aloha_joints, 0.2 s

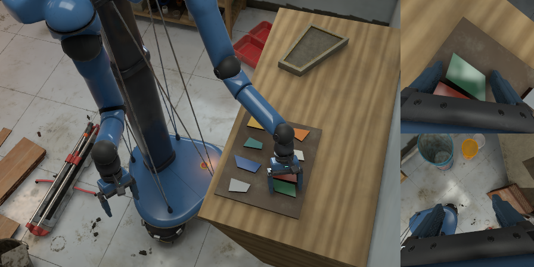R joints 35 -10 136 0 -106 149, 347 -399 199, 27 -18 -95, -8 -98 17, 94. L joints -8 22 61 16 -60 144, 643 86 30, 37 -29 -88, -62 -79 0, 94. Torso joints 806. Base. Camera 1039 -545 1511, -45 33 -83, 68 72 -8
[-0.132, 0.393, 1.065, 0.284, -1.045, 2.518, 1.00, 0.604, -0.180, 2.368, 0.002, -1.858, 2.599, 1.00, 0.806, 0.000, 0.000, 0.000]

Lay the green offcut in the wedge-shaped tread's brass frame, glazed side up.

[-0.133, 0.393, 1.066, 0.284, -1.045, 2.518, 0.57, 0.604, -0.180, 2.368, 0.003, -1.858, 2.599, 1.00, 0.806, 0.000, 0.000, 0.000]
